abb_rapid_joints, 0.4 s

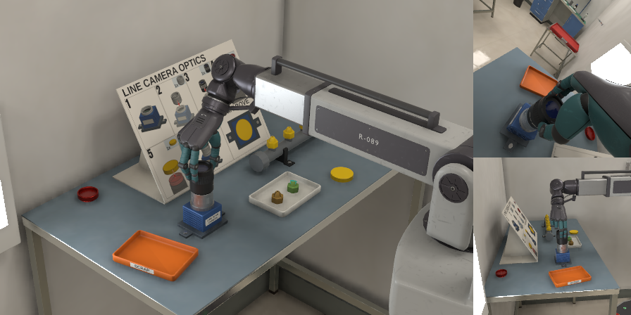R joints 12 90 120 37 -90 -90, 645 -10 150, 0 0 -100, 21 98 0, 48, tips 15 16 122, 24 79 123, 7 80 123, -8 29 64, -17 31 56. Torso joints 697. Camera -174 1270 1079, 43 -75 -51, -87 -50 1
MoveAbsJ [11.8,90.3,120.0,37.0,-90.2,-89.7], vmax, fine, tool0;
g_MoveTo 48.1;
Set_thumb [14.8,16.1,121.9];
Set_index [24.0,78.7,122.8];
Set_middle [6.7,79.6,123.2];
Set_ring [-7.6,29.2,64.1];
Set_little [-16.7,31.2,56.2];
Set_torso [696.6];

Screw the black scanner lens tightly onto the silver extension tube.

MoveAbsJ [11.8,90.1,120.2,37.0,-90.0,-89.8], vmax, fine, tool0;
g_MoveTo 33.3;
Set_thumb [17.0,32.9,117.8];
Set_index [22.7,73.9,123.3];
Set_middle [6.4,68.8,121.0];
Set_ring [-7.8,29.4,62.9];
Set_little [-16.4,30.9,57.3];
